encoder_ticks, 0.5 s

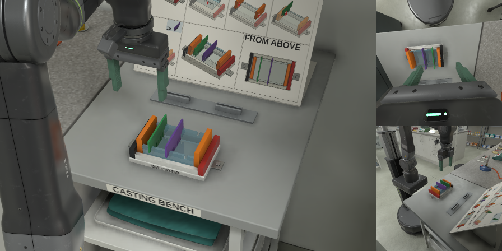R joints -7 16 86 0 77 15, 481 -11 167, 0 0 -100, 14 99 0, 85. Torso joints 401. Camera -337 -301 815, 74 18 -65, 22 -98 -1
1964,2236,3028,2048,2926,2224,85,401

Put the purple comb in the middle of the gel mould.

1877,2220,3004,2046,2967,2312,109,401
